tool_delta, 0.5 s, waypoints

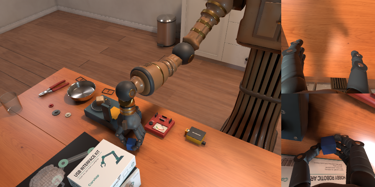R -87 758 604, 1 96 -27, 97 -7 -23, 31, tips 0 -24 144, 23 24 146, 0 25 147, -23 19 145. L 404 700 282, 0 100 0, -82 0 57, 126, tips 0 76 145, 23 -74 147, 0 -74 147, -23 -74 147. Camera 783, -4 64 77, 100 6 0

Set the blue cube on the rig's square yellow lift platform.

R500500492500500500485t500514495i500490498m500488497r500497499 L500500500
